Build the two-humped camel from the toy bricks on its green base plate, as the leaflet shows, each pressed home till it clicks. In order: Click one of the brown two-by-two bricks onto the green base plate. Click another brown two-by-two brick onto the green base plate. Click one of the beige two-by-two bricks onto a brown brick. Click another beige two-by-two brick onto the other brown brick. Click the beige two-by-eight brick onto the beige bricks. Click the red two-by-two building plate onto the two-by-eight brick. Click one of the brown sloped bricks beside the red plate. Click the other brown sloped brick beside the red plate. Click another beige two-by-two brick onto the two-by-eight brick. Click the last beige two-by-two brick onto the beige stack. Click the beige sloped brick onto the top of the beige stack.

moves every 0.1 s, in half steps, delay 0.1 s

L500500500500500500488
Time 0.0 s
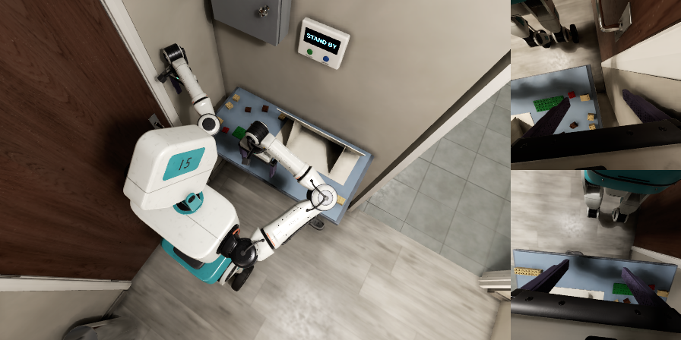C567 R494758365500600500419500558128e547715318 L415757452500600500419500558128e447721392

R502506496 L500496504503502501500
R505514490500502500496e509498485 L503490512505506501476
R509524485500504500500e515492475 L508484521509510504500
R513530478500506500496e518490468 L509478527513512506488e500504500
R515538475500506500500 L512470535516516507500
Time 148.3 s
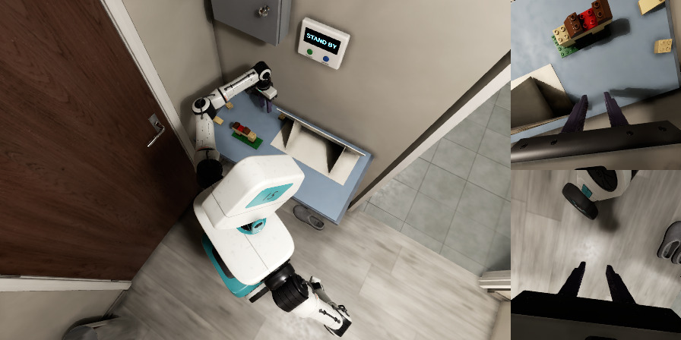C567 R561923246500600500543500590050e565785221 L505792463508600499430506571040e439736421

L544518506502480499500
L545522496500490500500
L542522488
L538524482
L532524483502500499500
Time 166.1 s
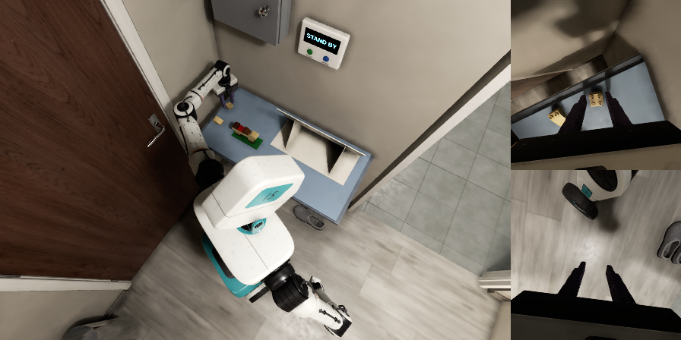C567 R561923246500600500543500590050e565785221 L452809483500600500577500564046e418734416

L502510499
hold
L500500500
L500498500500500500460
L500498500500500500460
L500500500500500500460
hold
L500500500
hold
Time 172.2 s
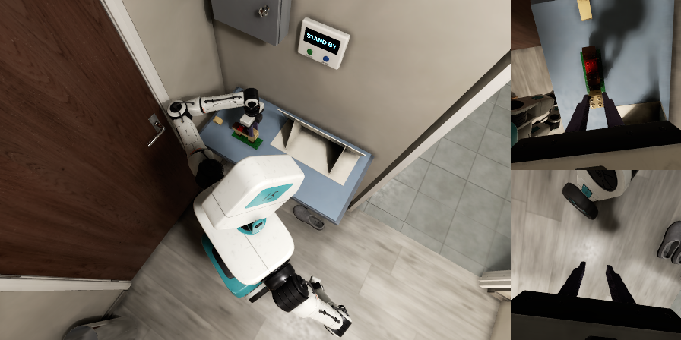C567 R561923246500600500543500590050e565785221 L488788425500600500554500584031e414730414

L500504500
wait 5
L500500500
L500498500
L502496499
hold
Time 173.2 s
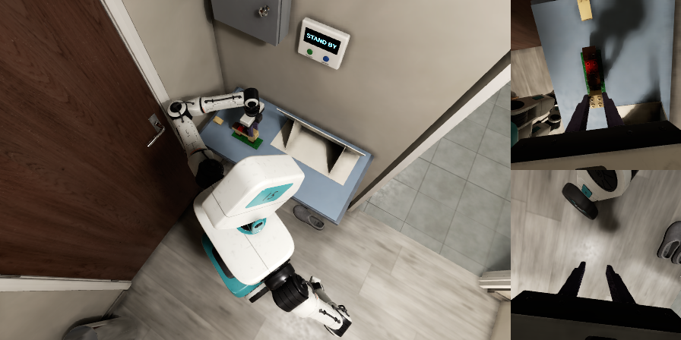C567 R561923246500600500543500590050e565785221 L488788425500600500554500584031e414730414

hold
L501500502
L501502502
hold
L500504500
hold
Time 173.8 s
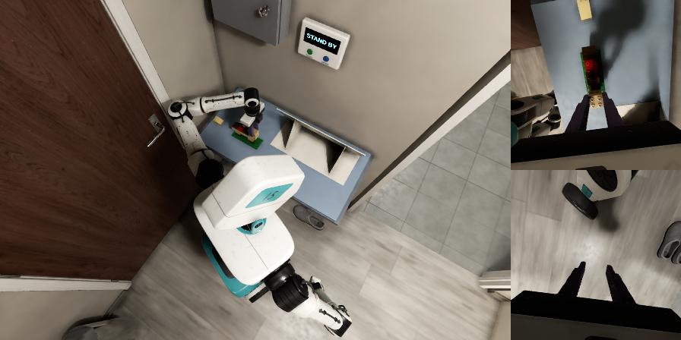C567 R561923246500600500543500590050e565785221 L488788425500600500554500584031e414731414

L500502500
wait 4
L500506500
L500510500
L500512500
L500514500
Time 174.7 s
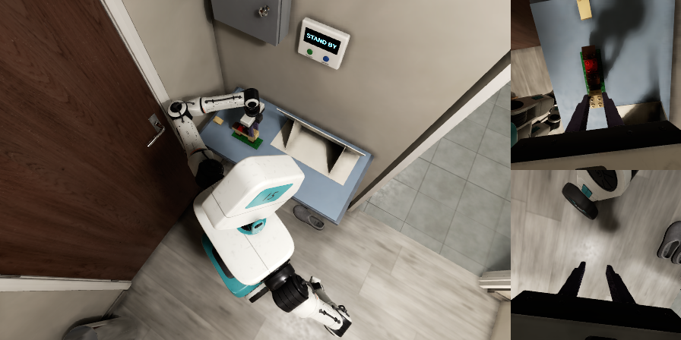C567 R561923246500600500543500590050e565785221 L488789425500600500554500584031e414730414

L500512500
hold
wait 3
L499506498
L499500498
L499498498
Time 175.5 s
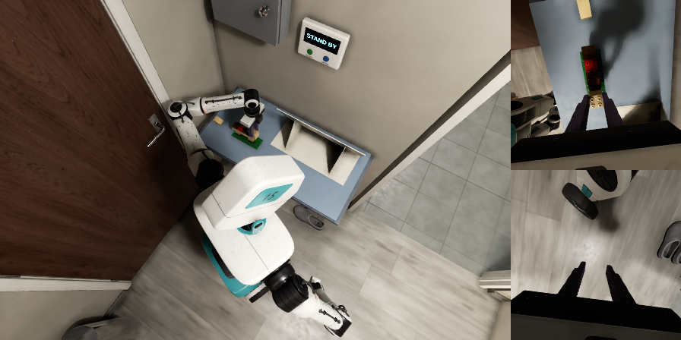C567 R561923246500600500543500590050e565785221 L488789425500600500554500584031e414731414

L500494500
L500494500
hold
hold
L500502500
L500504500
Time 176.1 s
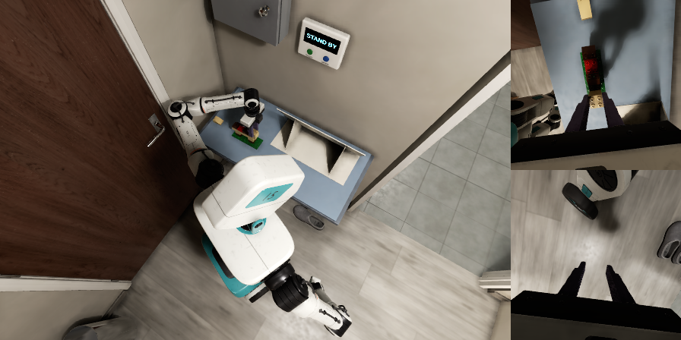C567 R561923246500600500543500590050e565785221 L488789425500600500555500584031e414731414

hold
L500502500500500500514
hold
hold
hold
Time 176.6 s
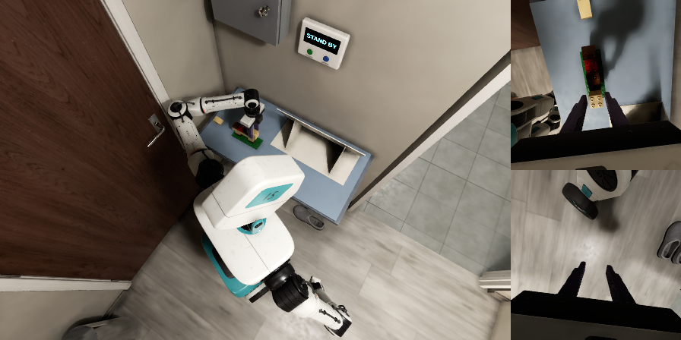C567 R561923246500600500543500590050e565785221 L488789425500600500555500584045e414731414

L500498500
L501490502
L501482502
L500472500
L499468498
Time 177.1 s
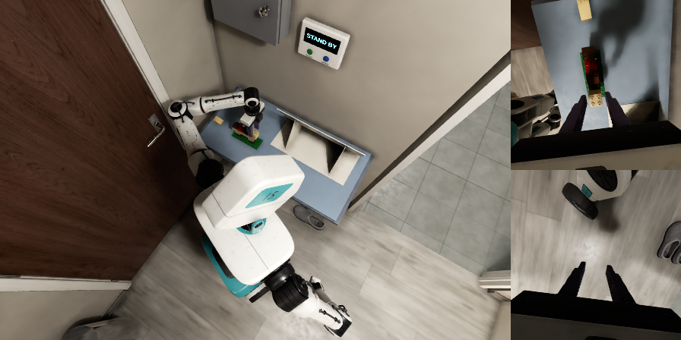C567 R561923246500600500543500590050e565785221 L488786425500600500554500584045e414730414

L502480499
hold
L500500500
hold
L497500502
L488496507
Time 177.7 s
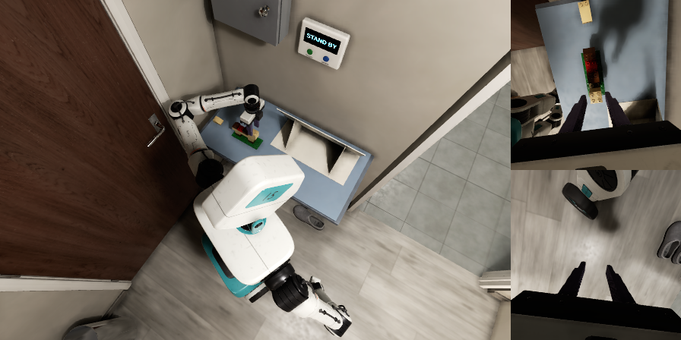C567 R561923246500600500543500590050e565785221 L488783425500600500555500584045e415730414

L476492515
L464490522500498500500
L456490527
L448492534500498500500
L441496538500496500500
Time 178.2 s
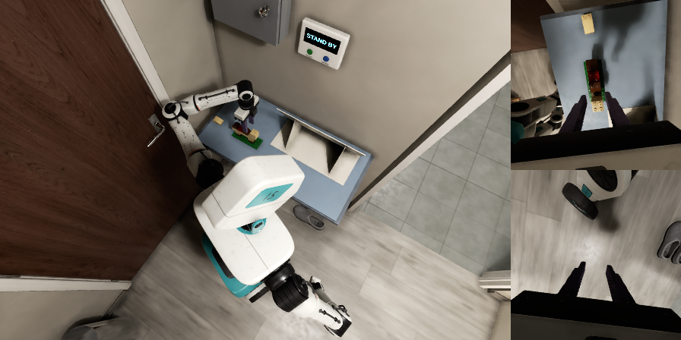C567 R561923246500600500543500590050e565785221 L481781429500600500554500584045e409727411

L438502540
L437504543500498500500
L435506544501498502500
L434510545501496502500
L434516542
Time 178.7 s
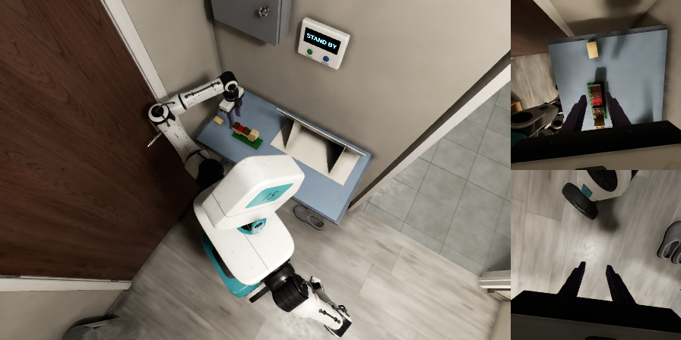C567 R561923246500600500543500590050e565785221 L464781441500600500552501586045e399721403

L438522540500498500500e481492481
L443532537500498500500
L447540537
L450546533503498501500
L456550527
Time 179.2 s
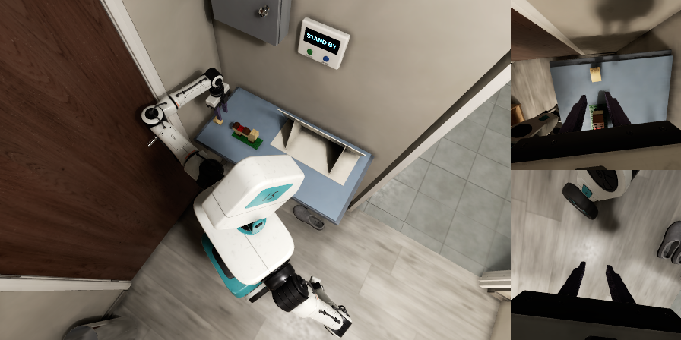C567 R561923246500600500543500590050e565785220 L447789451500600499550501587045e394718398

L462548523
L471544518500498500500
L482538513
L489530509
L495516503
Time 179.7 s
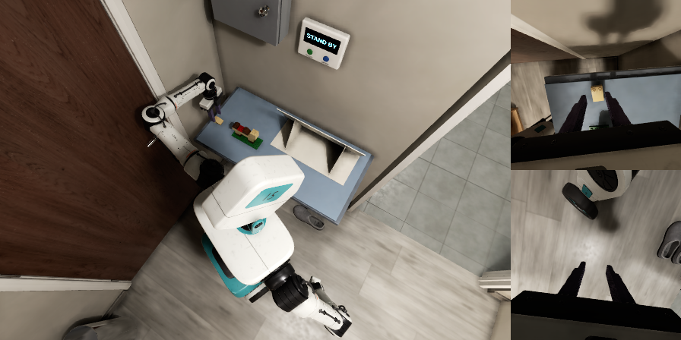C567 R561923246500600500543500590050e565785220 L438801457500600499548501587045e394718398

L498504501
hold
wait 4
L499508505
L496516509
L497524507
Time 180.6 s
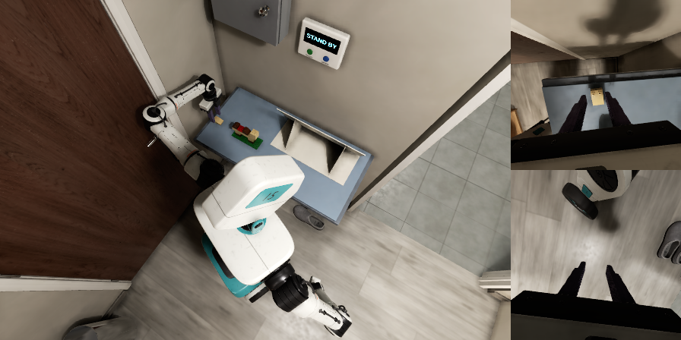C567 R561923246500600500543500590050e565785220 L437804458500600500548500587045e394718399

L498528501
L499526498
L499518498
L500508500
hold
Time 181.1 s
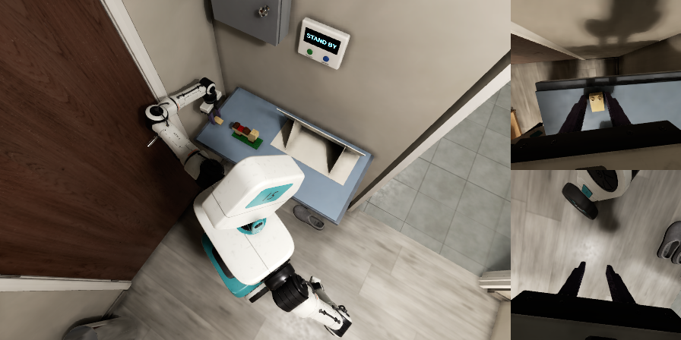C567 R561923246500600500543500590050e565785220 L436810459500600499549501587045e396719400

hold
L500500500500500500460
L500500500500500500460
L500500500500500500460
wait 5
L500500500500500500469
hold
